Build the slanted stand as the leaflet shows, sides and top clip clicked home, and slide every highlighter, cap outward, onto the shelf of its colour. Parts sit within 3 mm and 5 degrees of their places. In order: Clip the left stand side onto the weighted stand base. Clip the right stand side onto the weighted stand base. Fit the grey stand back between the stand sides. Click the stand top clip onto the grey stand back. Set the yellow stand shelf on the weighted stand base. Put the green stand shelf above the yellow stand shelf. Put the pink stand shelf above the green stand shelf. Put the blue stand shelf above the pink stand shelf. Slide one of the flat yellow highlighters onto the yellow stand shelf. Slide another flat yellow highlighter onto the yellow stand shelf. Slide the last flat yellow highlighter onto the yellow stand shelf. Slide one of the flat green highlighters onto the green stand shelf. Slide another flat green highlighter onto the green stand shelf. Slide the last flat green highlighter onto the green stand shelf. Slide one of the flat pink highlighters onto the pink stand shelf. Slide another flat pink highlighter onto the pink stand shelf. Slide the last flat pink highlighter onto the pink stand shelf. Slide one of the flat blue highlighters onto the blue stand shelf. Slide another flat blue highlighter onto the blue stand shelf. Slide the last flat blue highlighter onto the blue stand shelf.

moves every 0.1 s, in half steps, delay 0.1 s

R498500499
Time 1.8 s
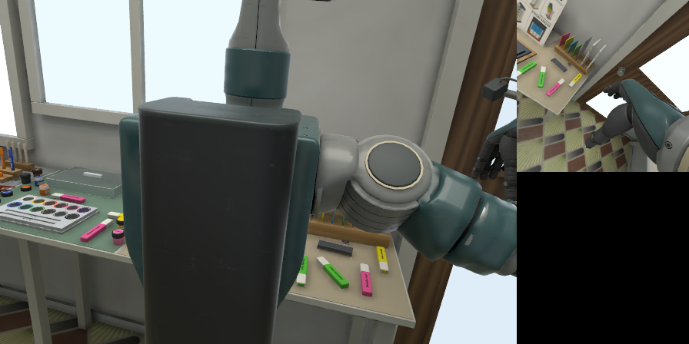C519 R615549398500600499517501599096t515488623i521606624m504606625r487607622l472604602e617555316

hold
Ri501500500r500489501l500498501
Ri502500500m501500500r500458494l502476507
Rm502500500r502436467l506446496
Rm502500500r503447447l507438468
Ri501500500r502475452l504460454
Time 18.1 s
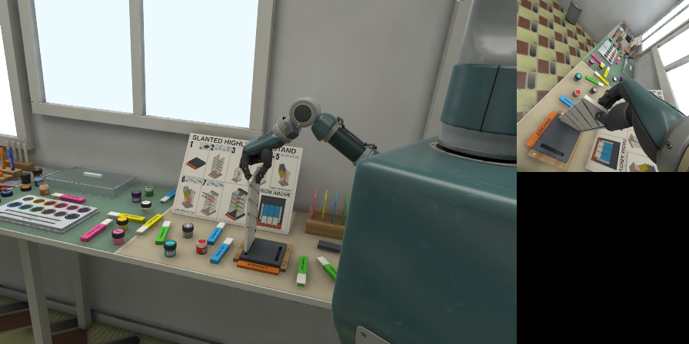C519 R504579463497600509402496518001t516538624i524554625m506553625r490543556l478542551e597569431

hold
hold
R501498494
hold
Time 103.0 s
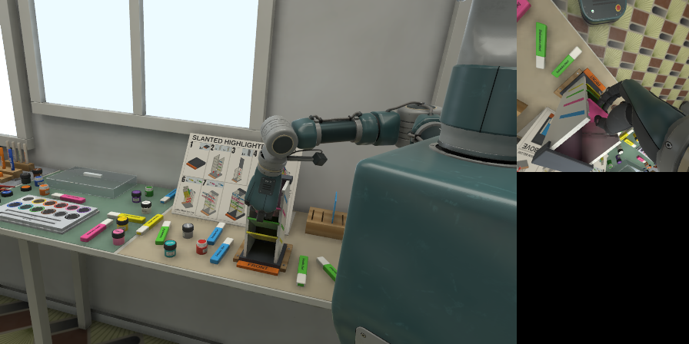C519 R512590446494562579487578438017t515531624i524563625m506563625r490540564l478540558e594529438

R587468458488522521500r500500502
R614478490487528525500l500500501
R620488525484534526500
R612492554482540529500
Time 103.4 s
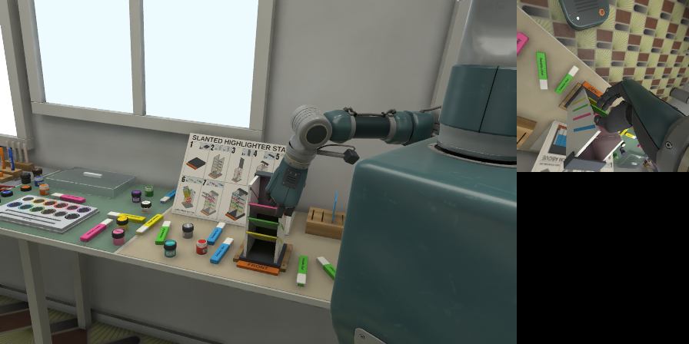C519 R532584441498568574465568436016t515531625i524562625m506562626r490540566l479540559e623533428

R595494577484544530500
R581496593484548530500
R568498607484550530500
R560498615484552530500
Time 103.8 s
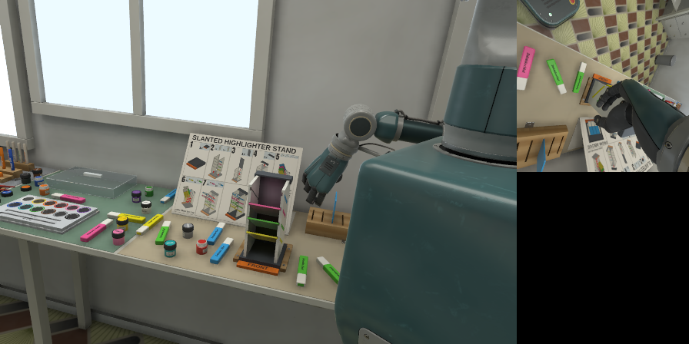C519 R550583456504576565435551444016t515531625i524562625m506562626r490540566l478540559e638536416

R552500618482552529500
R547504620481554529500
R543508620481554527500
R543514620481554527500
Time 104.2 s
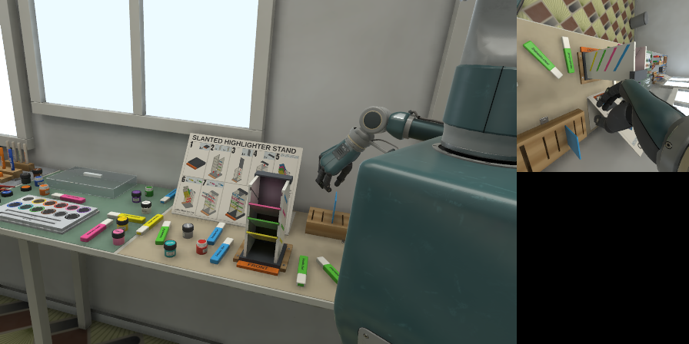C519 R562584481510586550409528470016t515531625i524562625m506562626r490540566l478540559e640536414

R542522613481552527500
R541530604482552525500
R534536581484544521500
R522538549489530515500
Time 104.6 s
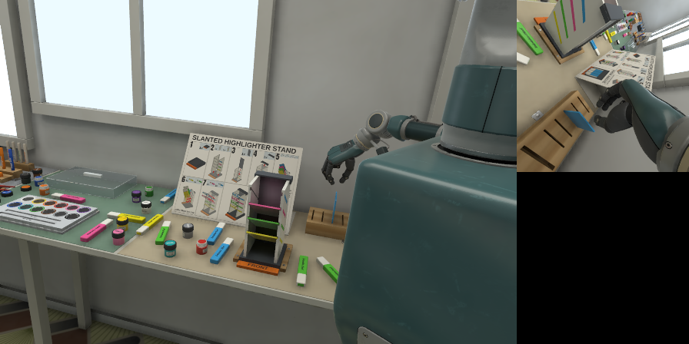C519 R572591508508595531401505511016t515531625i524562625m506562626r490540566l478540559e631536422

R512528523494518508500
R504514506498508504500e488496508
hold
R498500495
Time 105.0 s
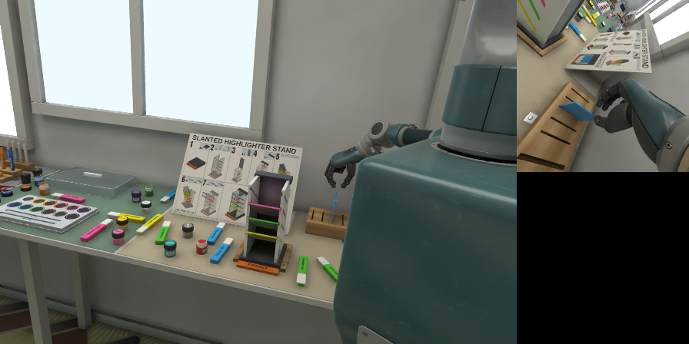C519 R575596514506597525403500523016t515531625i524562625m506562626r490540566l478540559e629535424

hold
hold
hold
R497516497
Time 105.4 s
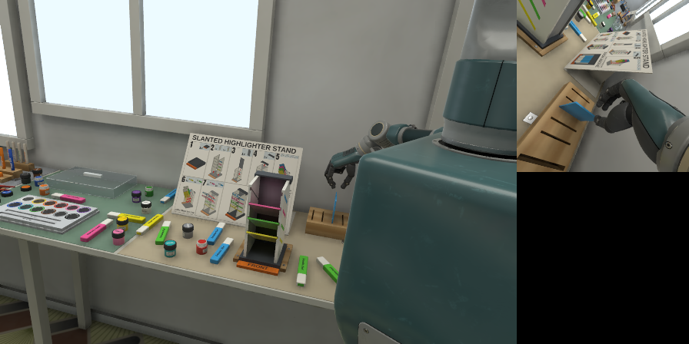C519 R575596513506596526403500522016t515531625i524562625m506562626r490540566l478540559e629535424

R497534497500502500500
R500542496
R500536496
R500532496
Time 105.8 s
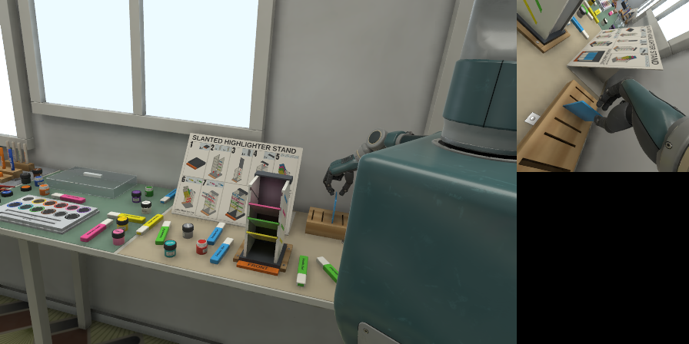C519 R575604513506597525403500523016t515531625i524562625m506562626r490540566l478540559e627537425

R499528497
R499516497
hold
hold
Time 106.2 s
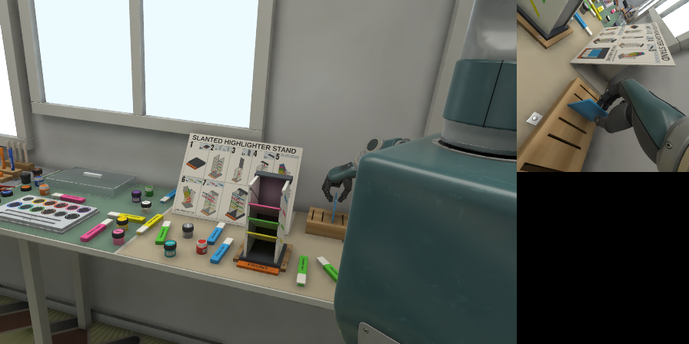C519 R575609513506597525403500523016t515531625i524562625m506562626r490540566l478540559e626537425

Rt500504500i500498500m500496500
Rt500506500i500496500m500494500
Ri500496500
Rt500506499i500495500m500494499
Rt500506500i500495500m500494500
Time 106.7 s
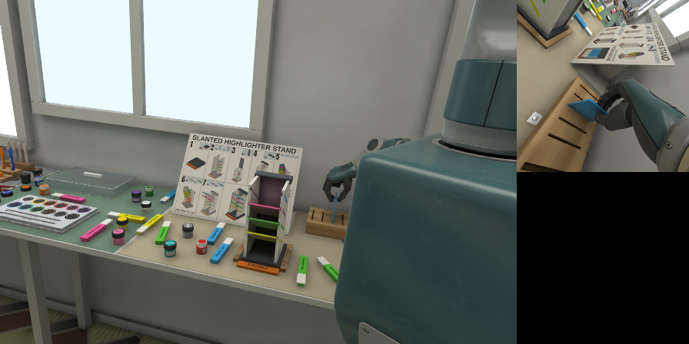C519 R575609513506597525403500523006t515537625i524558625m506557626r490540566l478540559e626537425

Ri500495500m500495500
Rt500499500i500495500m500500499
Rt501512496i499496498m499494497r500500499
Rt504531485i497488494m498486492r500500497l501500498
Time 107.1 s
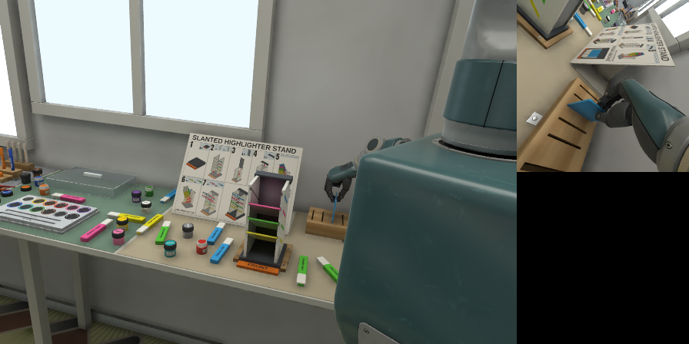C519 R575608513506597525403500523002t515537625i524554626m507554626r490540566l478540559e626537425

Rt507546471i495480489m498478487
Rt508548466i495477487m499476484r500500497l501500497
Rt509547467r500500497
Rt508546468i495477487m499475484r500500497l500500498
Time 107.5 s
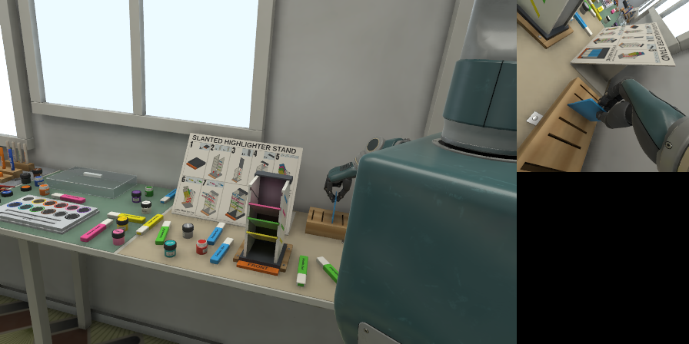C519 R575609513506597525403500523000t515541624i523553625m505554625r490540563l479540557e626537425

Rr500500497l500500498
Rr500500497l500500498
R500492496
R500466496r500501497l500501498
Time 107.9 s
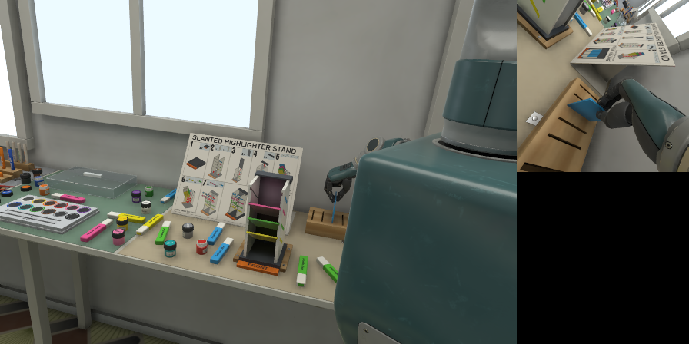C519 R575608513506597525403500523000t515541624i524553625m506553625r490540559l479540554e626537425

R499436493
R487416479501494494500
R473412462504486486500r499501499l500501498
R452420435506480476500
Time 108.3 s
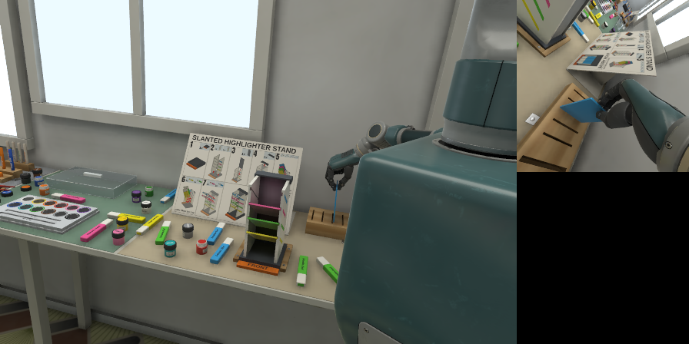C519 R572593510509596527402504518000t515541624i524553625m506553625r490541557l479541552e630535423

R436432412509476469500
R429438400513472466500r500501499
R428440396514468464500
R431440395516466465500
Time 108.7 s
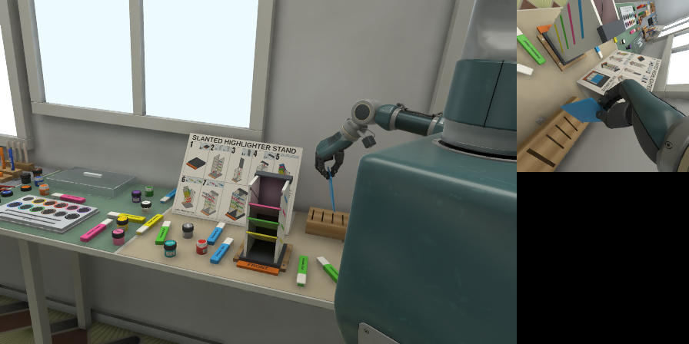C519 R558578490525588540404527500000t515541624i524553625m506553625r490542556l478541551e632534421

R431440395516464465500
R431438395517460466500e463484523
R433438395517456466500e455478528
R433440395517452466500e446476533
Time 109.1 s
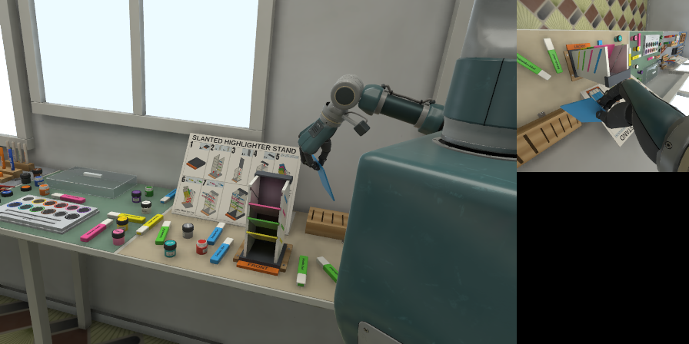C519 R546566472531576557414548481000t515541624i524553625m506553625r490542556l478541551e627532425

R432444393515448467500e436474535
R428454391511444470500e428468534
R424466391509442471500e415464532
R420484394503442473500e408466529
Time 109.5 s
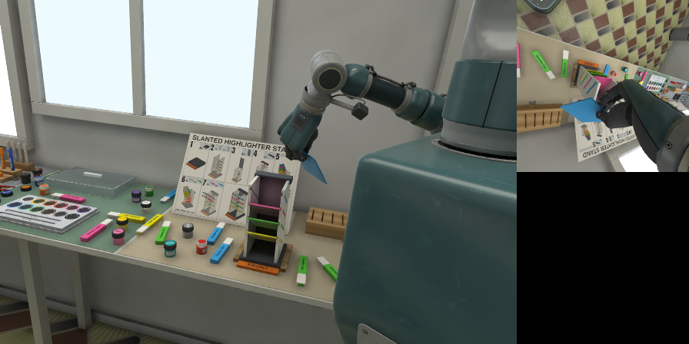C519 R529554448518561577444571457000t515541624i524553625m506553625r490542556l478541551e609524434

R417502397501446474500e399468525
R419522407497452477500
R425536423495458478500
R444544453495468482500
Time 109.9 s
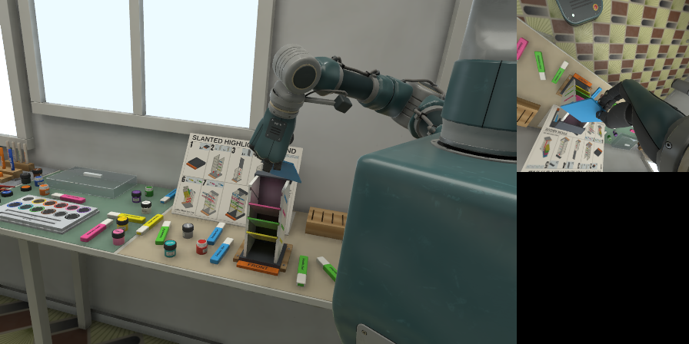C519 R513556430501560580473577442000t515541624i524553625m506553625r490542556l478541551e592519437

R468540479497478488500
R487524494499486493500
R495508496
hold
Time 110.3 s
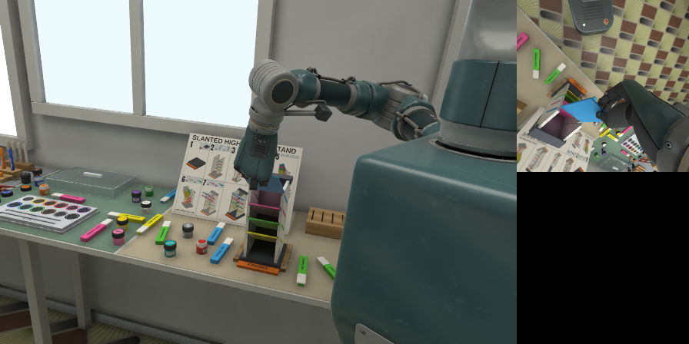C519 R507564426495562578489578438000t515541624i524553625m506553625r490542556l478541551e581520439

hold
hold
R501500498
hold
hold
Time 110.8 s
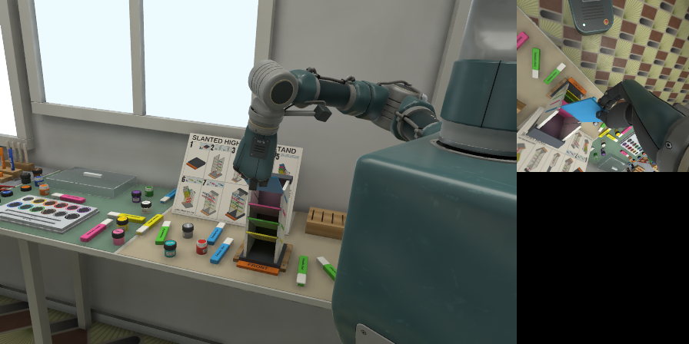C519 R506564426494562578489577438000t515541624i524553625m506553625r490542556l478541551e580521439

hold
R501500498
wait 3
R502500496504496502500t506546469i494476487r500501500
R501502498506492505500
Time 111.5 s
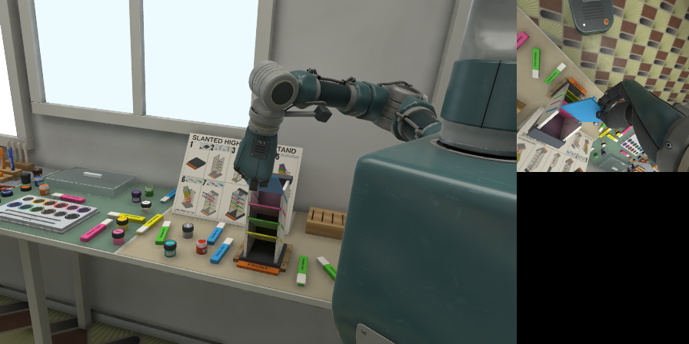C519 R506564426494562578489578438000t515541624i524553625m506553625r490542556l478541551e581521439

R503506503
R502508510
R503510512
R504510511
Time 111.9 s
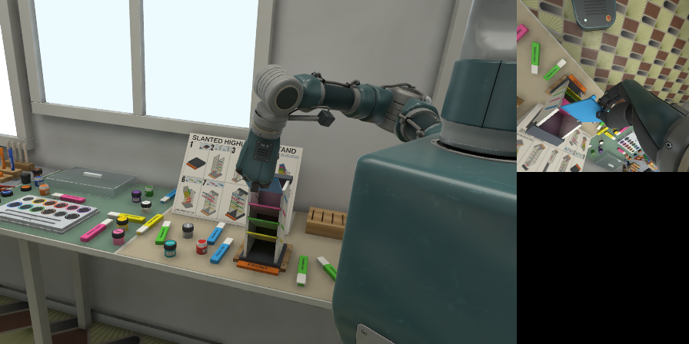C519 R507565428490560580489579440000t515541624i524553625m506553625r490543556l478541551e583522439

R505508509
R503506508
R500504504
hold
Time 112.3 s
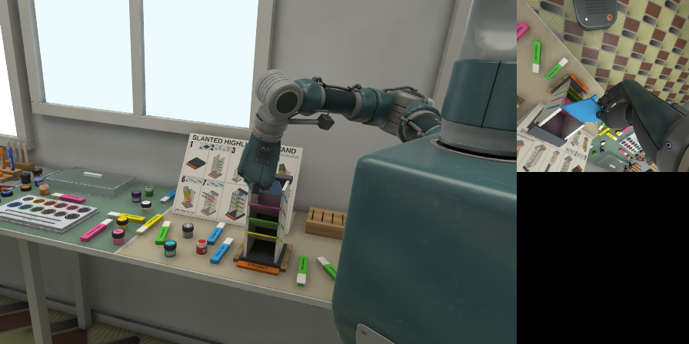C519 R508567431490560580489579439000t515541624i524553625m506553625r490543556l478541551e585523439

hold
hold
R502498496
R502500501
R506514520
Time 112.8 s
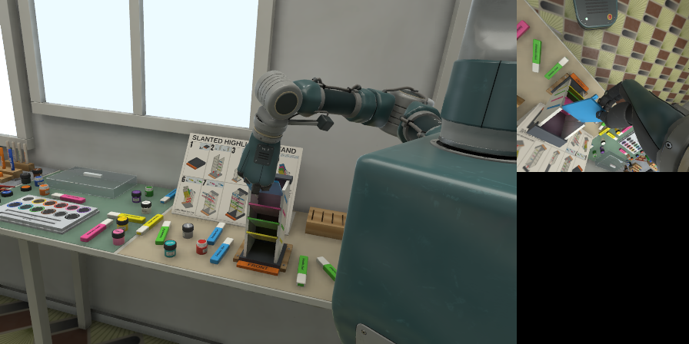C519 R508568431490560580489579439000t515541624i524553625m506553625r490543556l478541551e585524439

R511530540
R516538553
R515540555
R515536550e530514496
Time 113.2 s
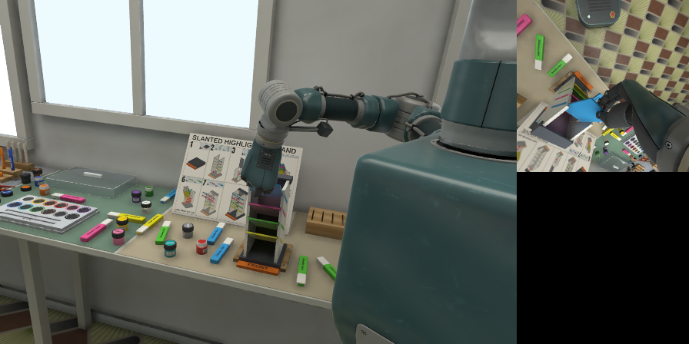C519 R510574440490560579489579439000t515541624i524553625m506553625r490543556l478541551e592528439

R512530542e526508496
R510526535
R510522531
R505512518
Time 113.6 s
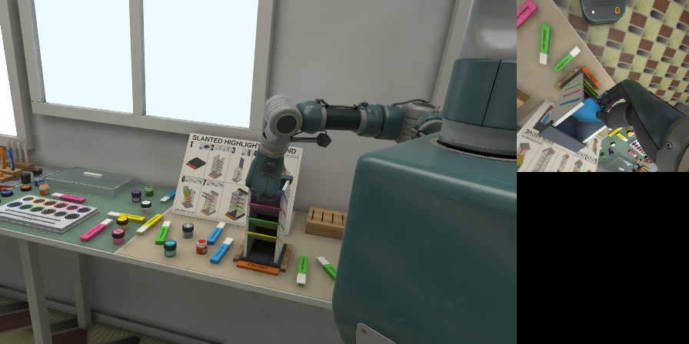C519 R512581450490560579489579439000t515541624i524554625m506553625r490543556l478541551e596530438

R503502503
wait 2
Rt504536479i495481490m498481488
Rt501513495i498493497m500493496
Rt500499500i500501500m500501500
Rt500499500i500501500
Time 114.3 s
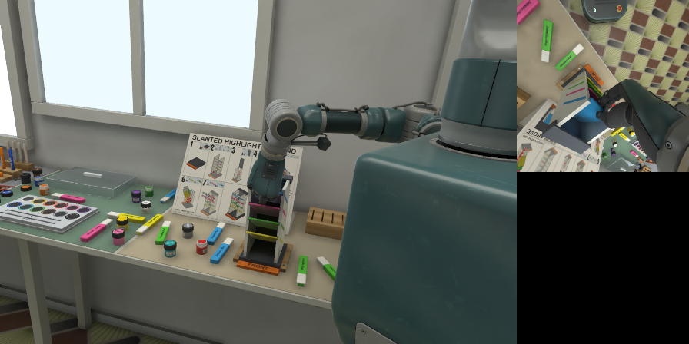C519 R512582451490560579489579439000t515541624i524555625m507554626r490543556l478541551e597530438

R501498498t500498500i500501500m499501500
Rt500498499i500501499m499501499
Rt500494499i500505499m500504499r500499501l500499501
Rt500491500i500509499m500508499r500498504l501498503
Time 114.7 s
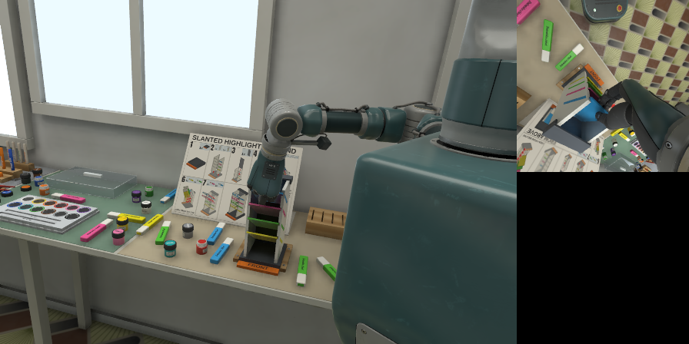C519 R513582451490560580489579439004t515539624i524558625m506557626r490543556l478541551e597530438

Ri499509500m500509499r500499503l500498505
Rt500496501i499504501m500504500r500499507l500499503
R497496492t500502501i499498501m500497501r500499507l500499506
R494484473t500505500i500496500m500496500
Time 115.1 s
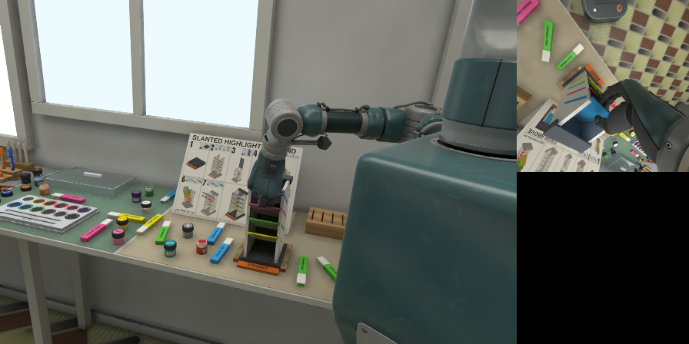C519 R513582451490560580489579439020t515530624i524566625m506565625r490541562l478539555e596530438

R488468453t500506500i500494500m500495500
R484456438t500505500i500494500m500494500
R482454433t500504500i500495500
R487462441t500504500i500494500m500495500
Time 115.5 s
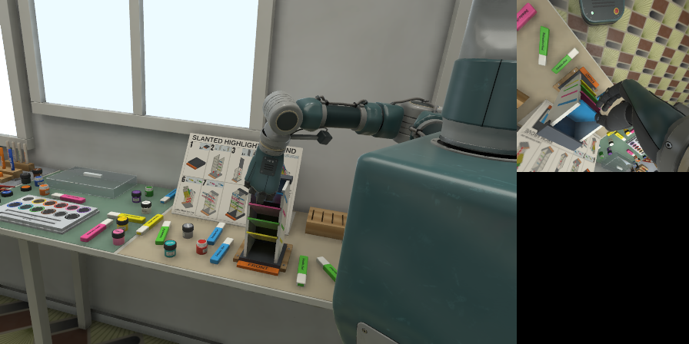C519 R511576443490560580489579440009t515536624i524560626m506560625r490540566l478539560e593528438

R491470457t500504500i500494500m500494500
R495484476t500504500i500494500m500494500
Rt500501499i500498499m500499499
Rt501514495i498492497m500493496r500500499l501501499
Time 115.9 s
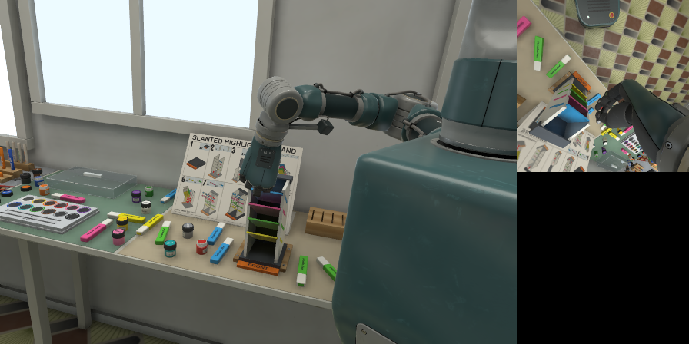C519 R508570434490560580489579440000t516541625i524553626m506552626r490540566l478539560e588525439

Rt503530485i496485493m499486491r500500497l501501498
Rt503532483i496484493m499486493r500500498
Rt502522490i498491497m499487491r500500498
Rt501499500i502515503m500486480
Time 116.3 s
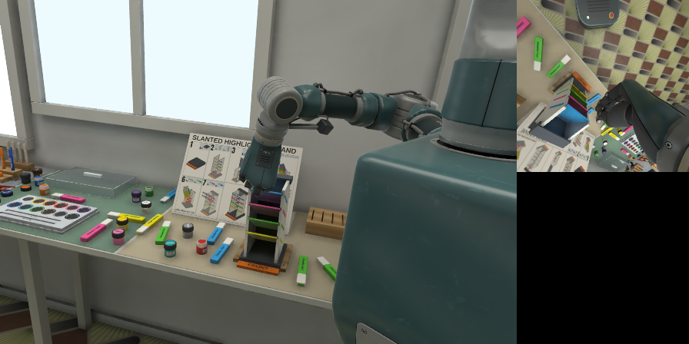C519 R508570434490560580489579439000t515547622i523552625m504548623r490540564l479540558e588525439

Rt498468505i498538503m501489465r500500501
Rt499449504i494547499m501498458r500500502l500500501
Rt496446500i493538496m500507469l500500502
Rt500465496i494521494
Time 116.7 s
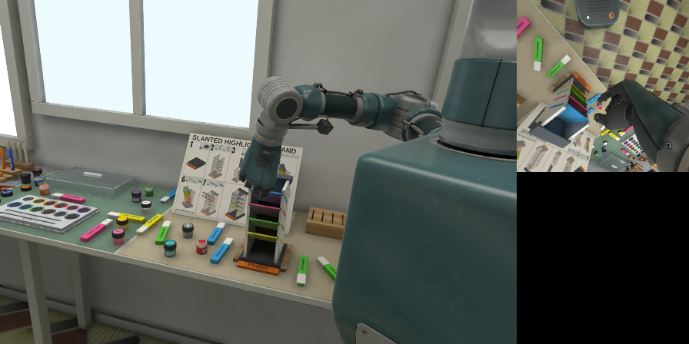C519 R508570434490560580489579439037t514513628i520592628m505538583r490540565l479539558e588525439

Rt501482496m500503496
hold
hold
R502488496t500506501i499497500m501500499
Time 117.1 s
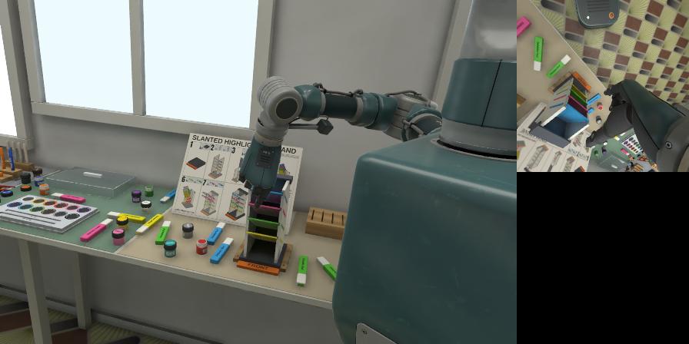C519 R508570434490560580489579439070t515488623i516602625m505544575r490540566l479539560e588525439

R500480496t500513501i499492500
R500484496t500516501i499490500
R499494497t500513500
Rt500513500i500492499
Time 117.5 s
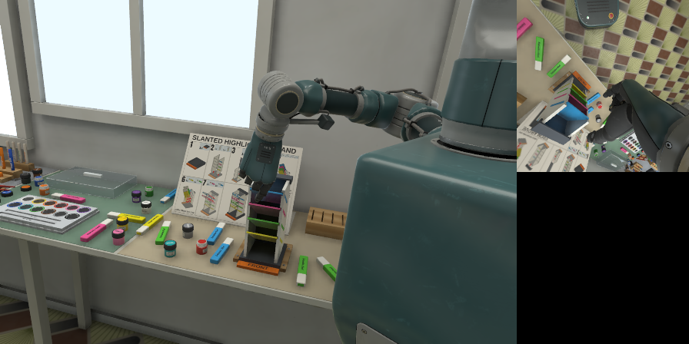C519 R508567434490560580489579439052t515501624i515592626m506544574r490540566l479539560e587524439

Rt500513500i500489500
Rt500513500i500488500
Rt500511500i500488500 B500501496
Rt500509500i500488500 B500503487
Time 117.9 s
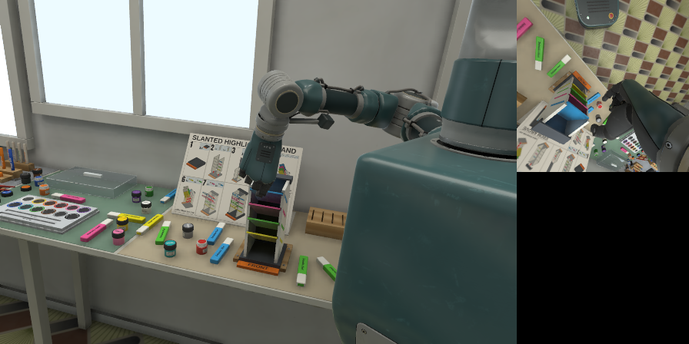C519 R508567434490560580489579439033t515514624i515581625m506544574r490540566l479539560e587524439

Rt500505499i500493499 B499506475
Rt500497500i500499500 B498508464
Rt500501500i500498500 B497510454
Rt500509499i501489498l500500499 B497512445
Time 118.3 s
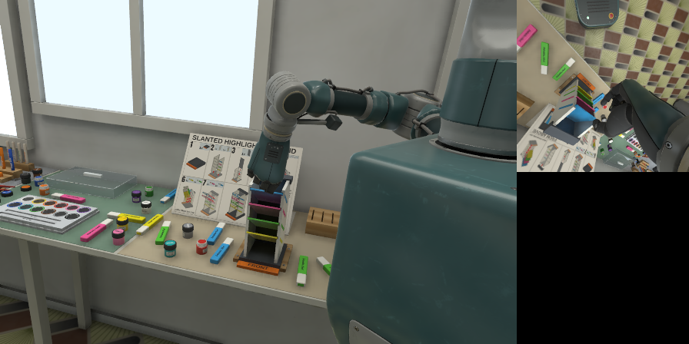C519 R515568436496560580485579440021t515522624i515571625m506544574r490540566l479539560e594524435

Rt500499500i500499500l500499500 B497514437
Rt500501500i500499500 B497516430
Rt500498501i499505501 B497517426
Ri500501501 B497517423
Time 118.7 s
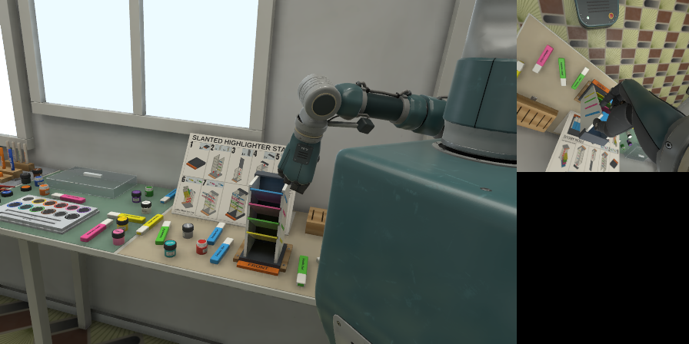C519 R538568437512560579473579445019t515523624i515569625m506544574r490540566l479539560e618524417

B497517421
B497517421
B498517424
B498516428
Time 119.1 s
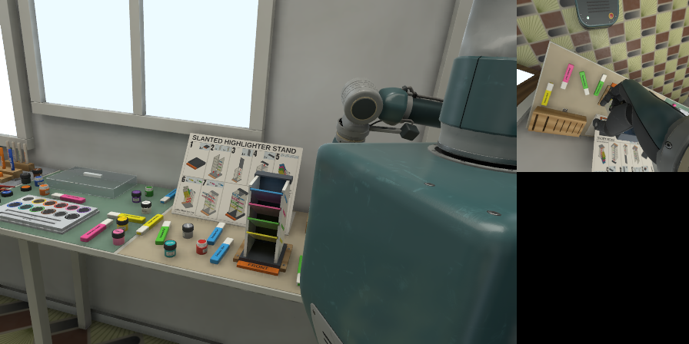C519 R563568433531560574460579453018t515524625i516570626m506544574r490540566l479539560e636524395

B497515433
B497513440
B498511449
B498509459
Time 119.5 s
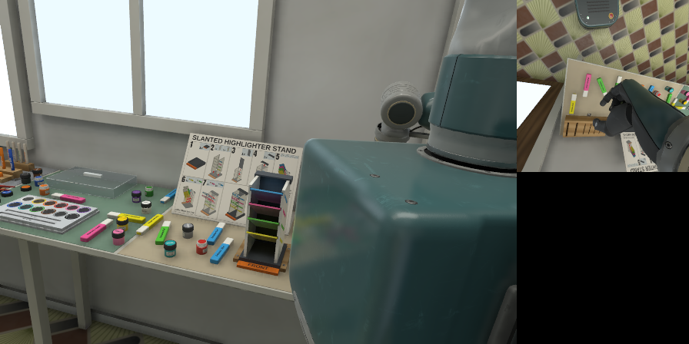C519 R582567425545560567452579461018t515524625i516570626m506544574r490540566l479539560e646524375

B498507469
B499505480
hold
hold
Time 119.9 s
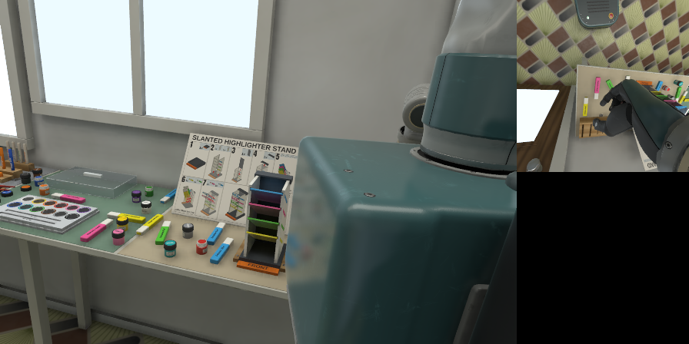C519 R590567421550560563449579466018t515524625i516570626m506544574r490540566l479539560e648524367

hold
hold
hold
R501524518500510511500
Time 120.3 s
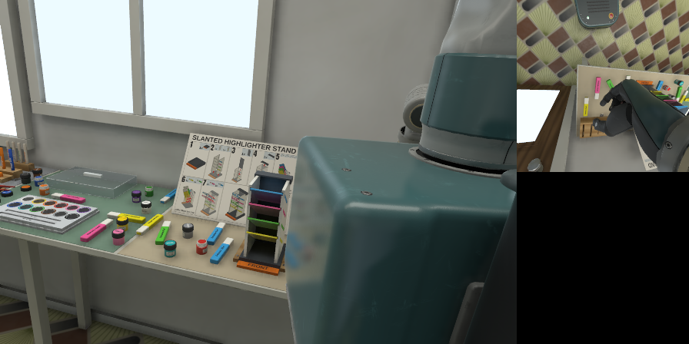C519 R590568421550560563449579465018t515524625i516570626m506544574r490540566l479539560e648524368

R505552542500520524500
R512576562499530537500
R515588575499536546500
R518594582499538550500
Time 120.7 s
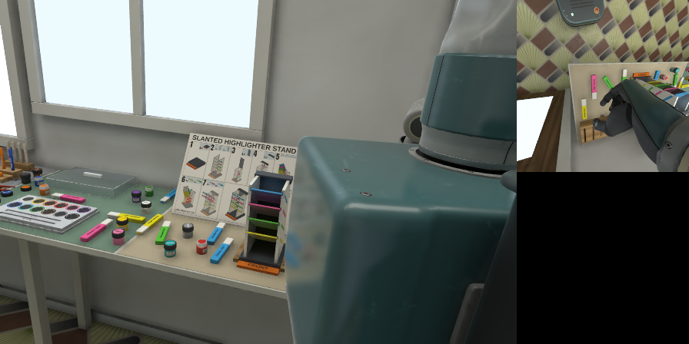C519 R591580431547570554429566475018t515524625i516570626m506544574r490540566l479539560e650533366

R519594585500540553500
R519594585500540555500e499548497
R519594581502540554500
R517592574503538552500
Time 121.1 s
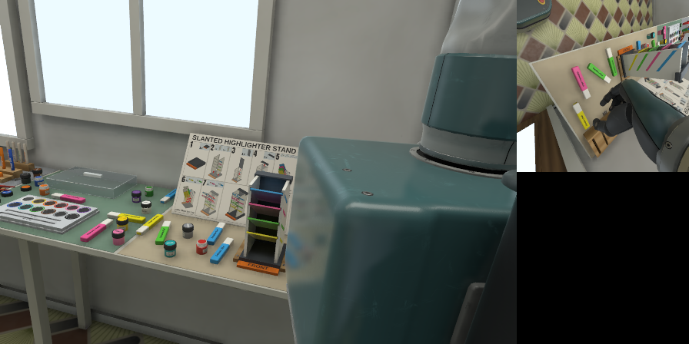C519 R595602449530587540406533500018t515524625i516570626m506544574r490540566l479539560e650544366

R514590561503536547500
R510576542503528537500
R504558520505518524500
R498530505
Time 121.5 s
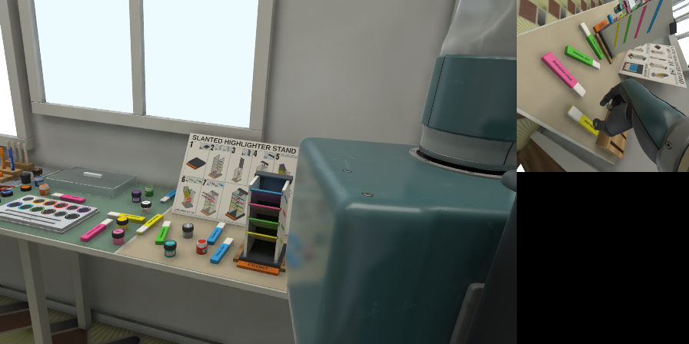C519 R597619459513593535402506521018t515524625i516570626m506544574r490540566l479539560e647553367

R496510500503502503500
hold
R498500499500500500500
hold
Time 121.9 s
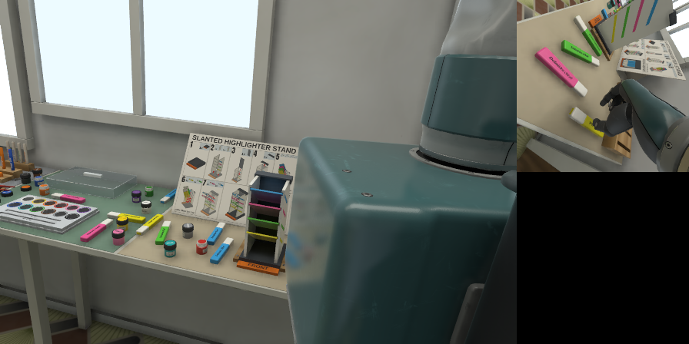C519 R597623460509593537403500525018t515524625i516570626m506544574r490540566l479539560e647556366

R499498497
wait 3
R496496498
hold
hold
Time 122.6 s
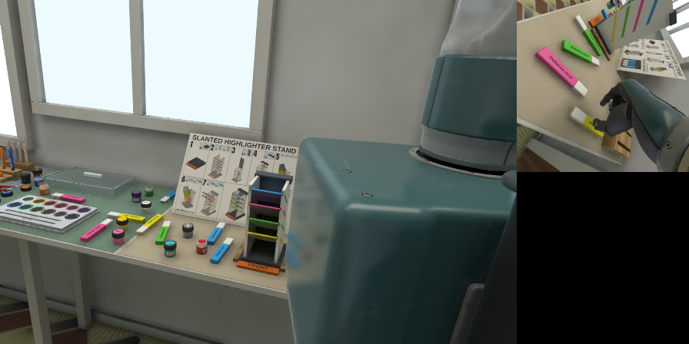C519 R597623461509593536403500525018t515524625i516570626m506544574r490540566l479539560e647556366

hold
R506512483
R511524470500498500500
R512528468
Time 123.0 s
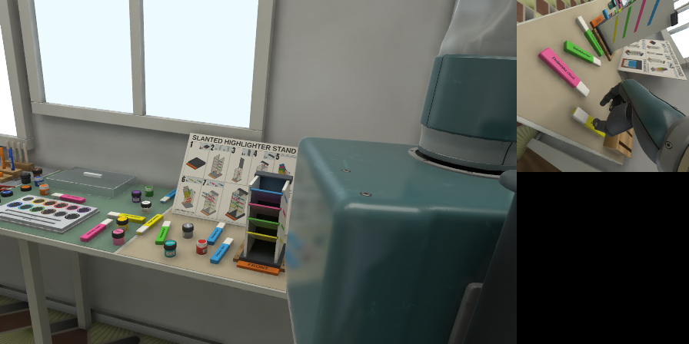C519 R598626458509593536403500524018t515524625i516570626m506544574r490540566l479539560e648557364

R510526474
R505528485e501508492
R499526493e495508502
R497526497e493510506
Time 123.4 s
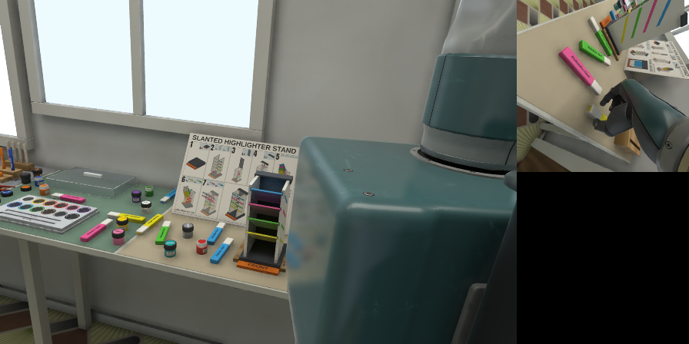C519 R600632454509593536403500524018t515524625i516570626m506544574r490540566l479539560e649558362

R498524499
R498512499
hold
Rt500503500i500496500
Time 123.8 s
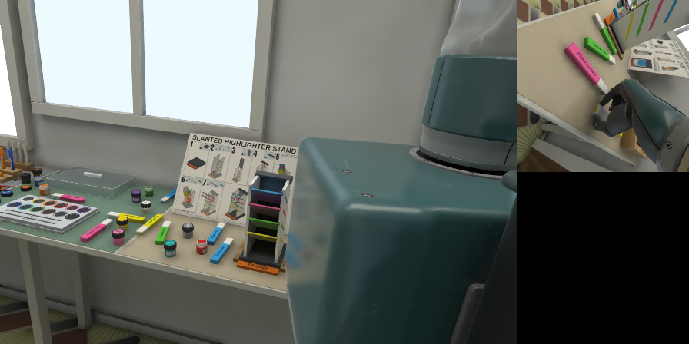C519 R600635454509593536403500524018t515524625i515569626m506544574r490540566l479539560e648560363

R499500497t500506500i500493500
hold
Rt500505500i500492499
Rt500502499i500494498
Rt501508498i502489497m500500498r500500499l500501499
